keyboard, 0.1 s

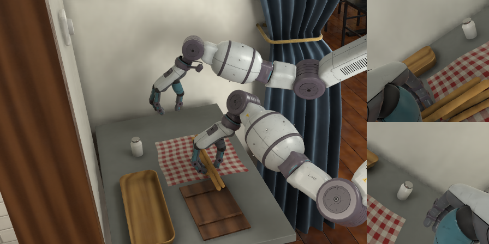R -135 945 1656, 0 100 0, -98 0 -19, 39, tips 22 28 153, 30 88 155, 6 88 154. L 1 1003 1354, -2 100 -1, 97 2 24, 27, tips 21 -33 153, 30 -81 154, 6 -81 155. Base. Camera 1912, -4 52 85, 100 9 0

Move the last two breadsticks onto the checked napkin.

L> a5 w20 x15 middle 0 1 0
